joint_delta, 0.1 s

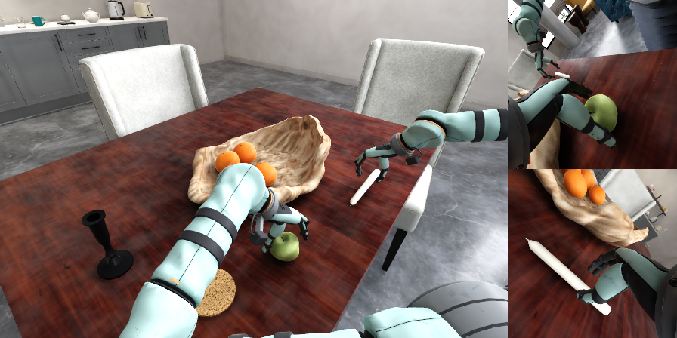R joints 108 36 -92 77 -109 46 -166, 641 40 42, 0 0 -100, 71 71 0, 40, tips 13 13 104, 18 65 105, 3 66 105. L joints 7 75 14 120 128 -86 -19, 415 331 42, 0 0 -100, -34 94 0, 81, tips 13 10 103, 18 -89 104, 3 -90 105. Torso joints 119. Camera 39 430 496, 82 -7 -56, -8 -100 0

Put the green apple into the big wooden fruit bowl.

R500500500500500500500501t500499500i500500500m500500500 L497476478496466510483500
